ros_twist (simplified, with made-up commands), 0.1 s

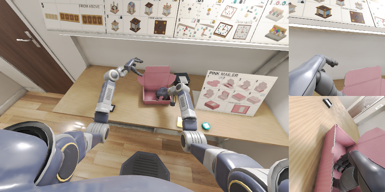R 593 -62 799, 23 -3 -97, 23 97 3, 23, tips 15 28 125, 21 66 125, 4 66 125, -13 66 122, -27 69 109. L 671 113 1026, 40 -69 -60, -89 -14 -43, 89, tips 15 6 124, 23 -96 127, 6 -100 125, -10 -40 66, -21 -39 60. Base. Camera 104 11 1472, 59 8 -81, 14 -99 0

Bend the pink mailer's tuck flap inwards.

right_twist: {linear: {x: 0.000, y: 0.000, z: 0.000}, angular: {x: 0.00, y: 0.00, z: 0.00}}
right_gripper: {position: 0.025}
right_thumb: {thumb_x: 0.000, thumb_y: 0.000, thumb_z: 0.000}
right_index: {index_x: 0.000, index_y: 0.000, index_z: 0.000}
right_middle: {middle_x: 0.000, middle_y: 0.000, middle_z: 0.000}
right_ring: {ring_x: 0.000, ring_y: 0.000, ring_z: 0.000}
right_little: {little_x: 0.000, little_y: 0.000, little_z: 0.000}
left_twist: {linear: {x: 0.026, y: -0.078, z: -0.016}, angular: {x: 0.00, y: 0.00, z: 0.00}}
left_gripper: {position: 0.070}
left_thumb: {thumb_x: 0.001, thumb_y: -0.032, thumb_z: -0.003}
left_index: {index_x: 0.000, index_y: 0.000, index_z: 0.000}
left_middle: {middle_x: 0.000, middle_y: 0.047, middle_z: 0.001}
left_ring: {ring_x: 0.000, ring_y: 0.000, ring_z: 0.000}
left_little: {little_x: 0.000, little_y: 0.000, little_z: 0.000}
cmd_vel: {linear: {x: 0.000, y: 0.000}, angular: {z: 0.00}}
